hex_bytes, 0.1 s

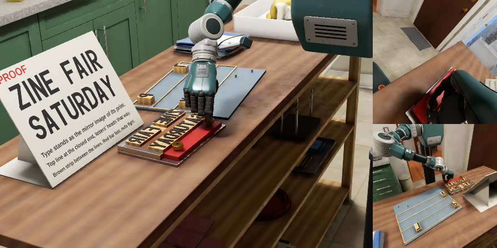R 26 626 1400, 0 100 -1, -17 -1 -98, 10, tips 14 28 124, 16 63 125, 6 44 72, -10 40 64, -21 39 57. Base. Camera 664, -2 41 91, 100 5 0

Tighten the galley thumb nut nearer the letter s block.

8027FC8008187F68F2FFF80580C8098037E98078008017F18007FF7F080180D7F0800800800
